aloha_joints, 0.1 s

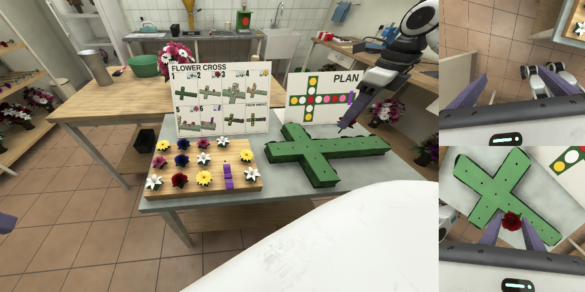R joints 91 97 -71 93 92 -110 -12, 310 -586 132, 0 1 -100, 16 -99 -1, 48. L joints 110 69 -82 119 -70 109 -126, 352 309 175, 0 0 -100, 0 -100 0, 128. Torso joints 352. Base. Head -26 46. Camera 142 -35 425, 62 -30 -73, -44 -90 0
[1.917, 1.205, -1.428, 2.073, -1.223, 1.910, -2.204, 1.00, 1.594, 1.694, -1.240, 1.629, 1.599, -1.925, -0.218, 0.38, 0.352, 0.000, 0.000, 0.000, -0.452, 0.811]

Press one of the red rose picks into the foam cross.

[1.915, 1.205, -1.429, 2.073, -1.225, 1.909, -2.204, 1.00, 1.622, 1.706, -1.270, 1.471, 1.526, -1.920, -0.402, 0.30, 0.353, 0.000, 0.000, 0.000, -0.451, 0.811]
